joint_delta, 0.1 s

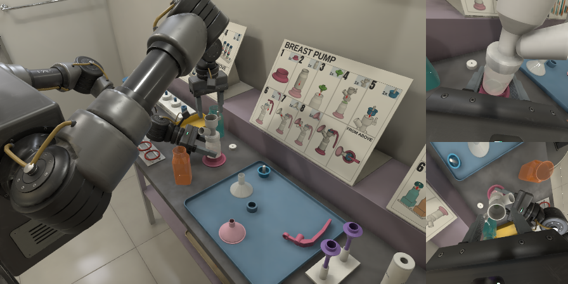R joints 114 -6 -127 68 -62 37 101, 602 -31 203, 0 0 -100, -90 43 0, 58. L joints 74 21 -120 91 17 -17 -101, 605 -35 50, 52 -77 -37, -83 -56 0, 51. Torso joints 772. Base. Camera -8 -644 710, 57 57 -59, 68 -74 -6

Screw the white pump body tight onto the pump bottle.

R519492458516554523271500 L501500500500499500501494 B500500500
